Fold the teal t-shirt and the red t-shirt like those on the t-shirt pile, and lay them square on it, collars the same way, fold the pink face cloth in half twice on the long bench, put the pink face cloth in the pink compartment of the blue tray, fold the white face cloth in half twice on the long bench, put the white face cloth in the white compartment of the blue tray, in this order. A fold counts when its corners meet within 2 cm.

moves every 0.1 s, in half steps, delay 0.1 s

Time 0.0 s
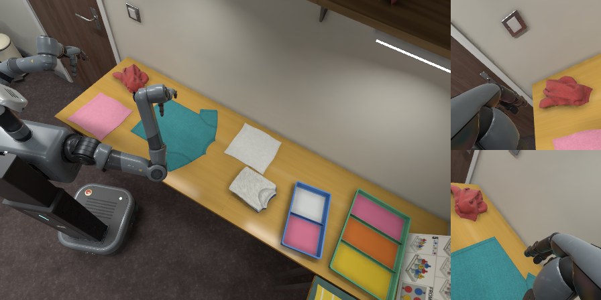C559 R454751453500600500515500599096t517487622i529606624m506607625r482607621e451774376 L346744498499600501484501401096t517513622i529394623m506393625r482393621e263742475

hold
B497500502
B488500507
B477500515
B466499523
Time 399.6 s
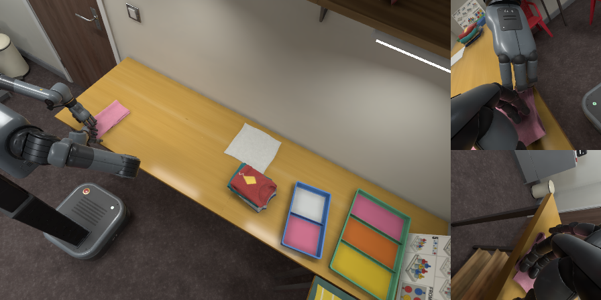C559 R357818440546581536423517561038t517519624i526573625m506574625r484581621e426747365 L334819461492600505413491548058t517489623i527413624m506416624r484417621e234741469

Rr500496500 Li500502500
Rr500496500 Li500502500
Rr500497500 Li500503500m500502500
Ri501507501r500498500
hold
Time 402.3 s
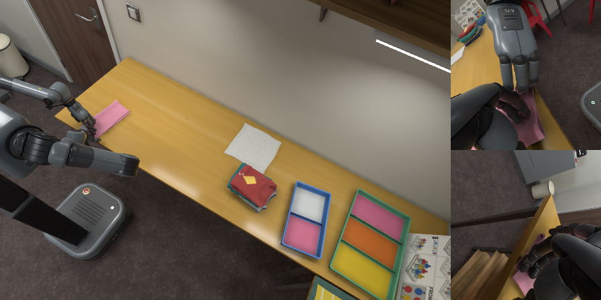C559 R354818441546581536422517561038t517519624i526573625m506574625r485577622e425748367 L332819463492600505413491548057t517490624i527415625m506416624r484417621e233740469

Ri500504500r500498499 L493504505
L495502504i500501500
L497502503i500502500
R501506497
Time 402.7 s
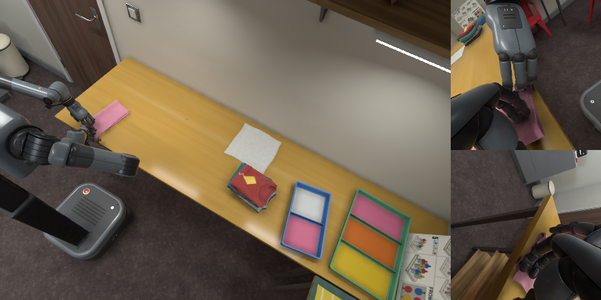C559 R354818441546581536423517561039t517519624i526574625m506574625r485576621e425748367 L331819463492600505413491548058t517490624i527414625m506417624r484417621e232739469

Ri500504501 Li500503500
hold
Ri500504500 Li500504500
Ri500505500
L496500501m500502500
R501506497 L494496502i500503499
L492494503
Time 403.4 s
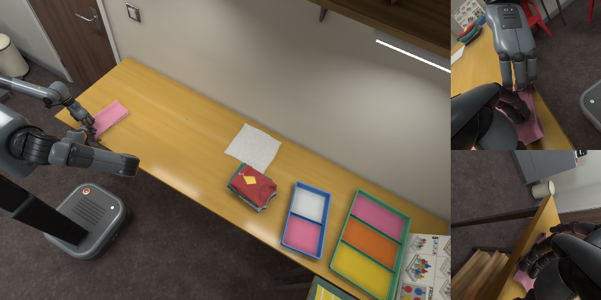C559 R354818441546581536423517561039t517519624i526574624m506574625r485575621e425748367 L331819463492600505413490548056t517490623i527417625m506417624r484417621e232739469

L492494503i500502500
R502506499 L493496505i500500501m500499500
L493498505i500498501
L491500505
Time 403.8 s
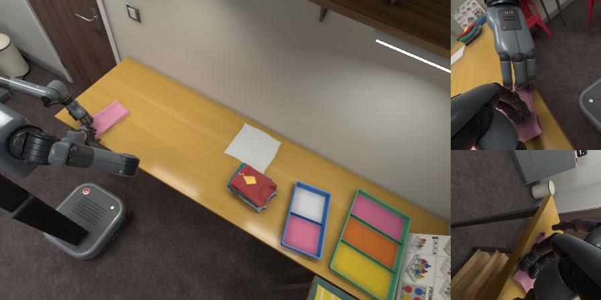C559 R354818441546581536423517561039t517519624i526575624m506574625r485575621e425748367 L329818464492600505413490548055t517490624i527419625m506418625r484417621e230737469

L491502505
L494502507
L494500507
L491500505
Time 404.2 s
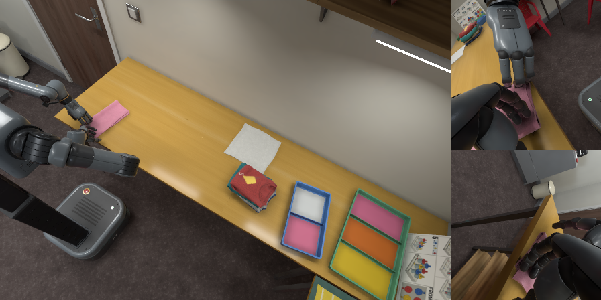C559 R354818441546581536423517561039t517519624i526575624m506574625r485575621e425748367 L328818465492600505413490548056t517490624i527417625m506417624r484417621e229736469

L491502503
L491502503
Ri500505501 L491500505
L493500505
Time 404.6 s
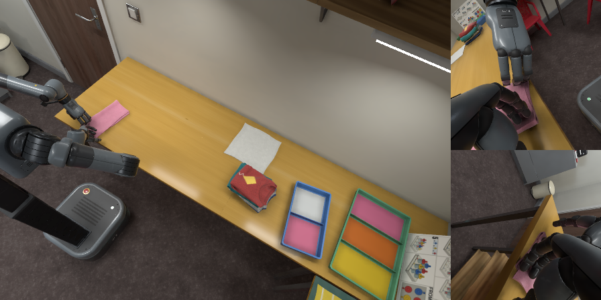C559 R354818441546581536423517561039t517519624i526575624m506574625r485575621e425748367 L326818466492600505413490548056t517490624i527417625m506417624r484417621e228735468

L495500504
L495500504
hold
hold
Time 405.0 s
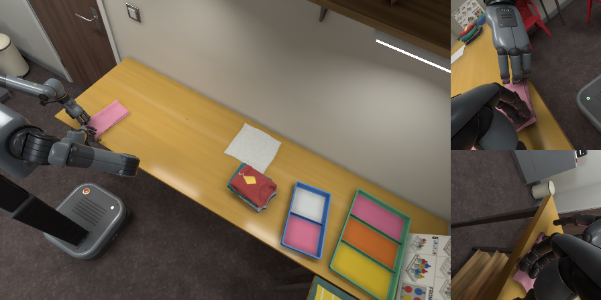C559 R354818441546581536422517561039t517519624i526575625m506574625r485575621e425748367 L325818467492600505413490548056t517490624i527417625m506417625r484417621e227734468

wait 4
L499502503
Li500501499
hold
hold
R504502499 L501496502e501492504
R504498499 L501492502
R502492499 L500488500
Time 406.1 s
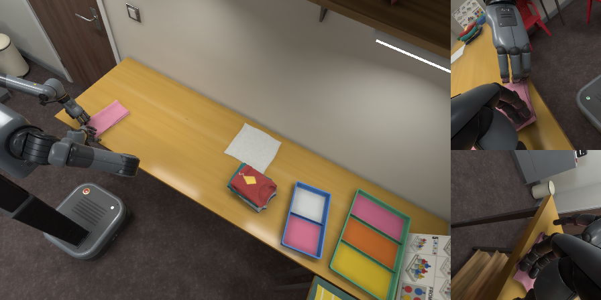C559 R354817441546581536423517561040t517519624i526576625m506574625r485575621e425748367 L324818467492600505413490548056t517490624i527417624m506417625r484417621e227734468

R500488500 L502486499i500500501
R500486500i500501500 L502488499
R500490500i500497500 L500492500
R504494501498502501500 L502496499
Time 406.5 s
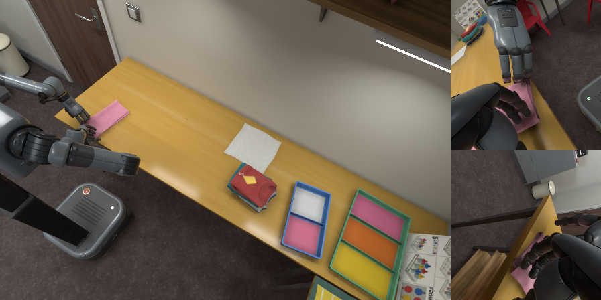C559 R355815441546581535423518561041t517519624i526579625m506574625r485575621e425747367 L325815467492600505413490548056t517490624i527417625m506417625r484417621e227732469

R511498500495502504500i500497500 L505498496
R517498500492502507500 L511498494
R519498499490502508500 L516500492
R516500498492502507500 L520502491
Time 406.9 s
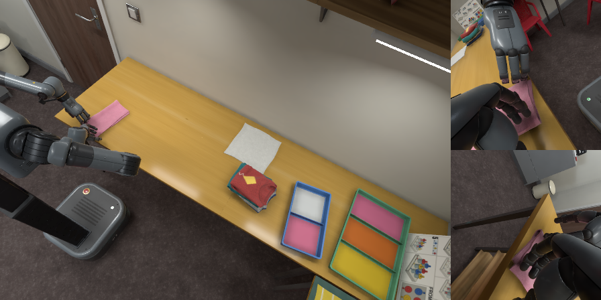C559 R357814441544584532423518561040t517519624i526576625m506574625r485575621e427744367 L326815467492600505413490548056t517490624i527418625m506417625r484417621e227732469

R513502500493502505500 L520502491
R508504499 L519500489
R504508499 L517500489
R502514499 L518500491
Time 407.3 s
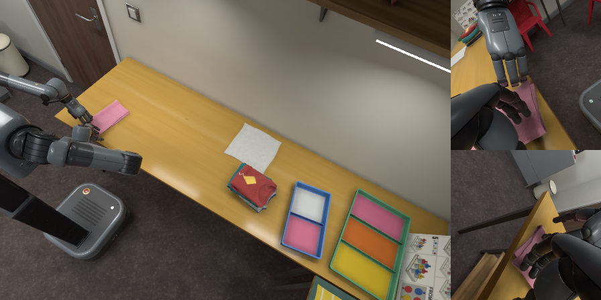C559 R359815441542587527423518561040t517519624i526576625m506574625r485575621e429741366 L330815465491600505413490547056t517490624i527418625m506417625r484417621e230735470

R500516500 L514500493
R500514500 L511500496
R501508497 L508500497
R501506497i500499499
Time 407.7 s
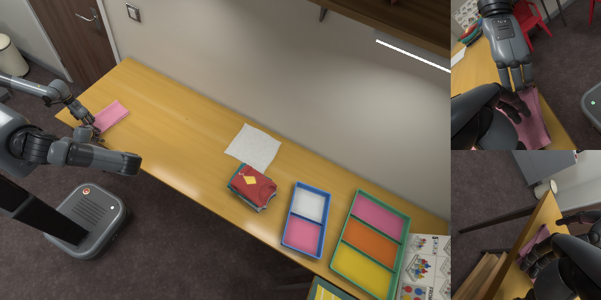C559 R360818441542587528423518561039t517519624i526575625m506574625r485575621e428743366 L333815463491600505413490548056t517490624i527418625m506417625r484417621e233737470

R501504497500500500500 L500500500
R499504498
R498504501i500501500e501498508
R496504501
